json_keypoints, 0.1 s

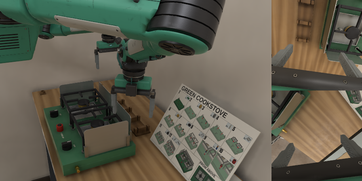R 389 -258 296, 0 0 -100, 78 -63 0, 110. L 515 226 285, 0 0 -100, -100 6 0, 110. Base. Camera 32 -901 717, 45 79 -42, 87 -48 3
{"right": {"points": [388.8, -258.1, 416.3, 338.6, -216.7, 296.3, 439.7, -298.4, 296.3]}, "left": {"points": [515.3, 226.0, 404.7, 450.5, 229.6, 284.6, 580.3, 221.5, 284.8]}, "base": [0.0, 0.0, 0.000]}

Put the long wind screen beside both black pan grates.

{"right": {"points": [376.4, -262.8, 420.6, 326.7, -221.6, 300.4, 426.4, -305.1, 300.9]}, "left": {"points": [520.3, 265.5, 410.0, 455.7, 272.3, 290.0, 585.1, 259.7, 290.1]}, "base": [0.2, 0.1, 0.000]}
